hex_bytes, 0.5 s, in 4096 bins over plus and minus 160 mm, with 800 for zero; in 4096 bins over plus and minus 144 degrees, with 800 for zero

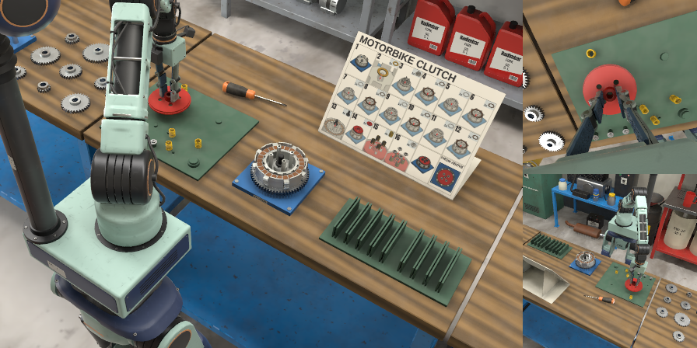R -210 1157 1419, 0 100 0, 84 0 -55, 27. Base. Camera 2113, 3 72 69, 100 -5 0

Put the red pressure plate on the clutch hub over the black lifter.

786C2E5D1800800800FF1800800800
